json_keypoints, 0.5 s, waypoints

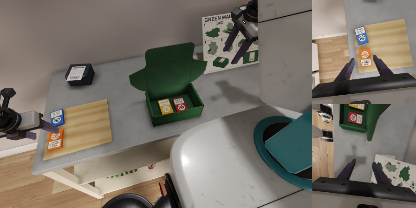R 507 -265 227, 17 0 -98, 98 -5 17, 66. L 448 548 88, 30 0 -96, 0 -100 0, 72. Base. Camera 43 195 624, 60 -16 -78, -29 -96 -3
{"right": {"points": [486.0, -265.1, 345.2, 464.8, -263.2, 219.6, 549.2, -267.0, 234.5]}, "left": {"points": [412.5, 547.7, 202.4, 447.8, 501.6, 87.8, 448.1, 593.8, 87.8]}, "base": [0.0, 0.0, 0.000]}

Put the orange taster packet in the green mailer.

{"left": {"points": [415.7, 545.5, 140.4, 451.1, 499.5, 25.7, 451.3, 591.7, 25.9]}}
